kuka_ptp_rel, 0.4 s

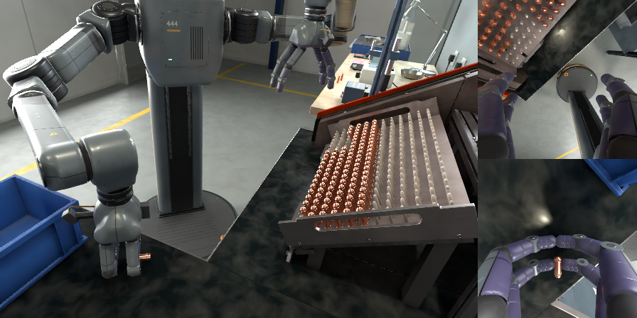R joints 67 37 -63 59 -113 91 23, 739 -268 11, -1 -3 -100, -100 9 0, 0, tips 22 -10 156, 22 6 155, -22 15 156, -22 -15 156. L joints 81 79 -58 119 -80 111 -49, 440 290 281, 0 0 -100, 0 -100 0, 151, tips 22 88 176, 22 -88 176, -22 -88 176, -22 88 176. Torso joints 630. Camera 1220 -228 546, -79 33 -51, 35 93 7

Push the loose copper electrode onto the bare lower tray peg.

R: PTP_REL {A1 0.54, A2 1.13, A3 -0.57, A4 3.20, A5 -1.45, A6 -0.46, A7 0.94}
R: SET_index({index_x 0.0, index_y 1.2, index_z -0.1})
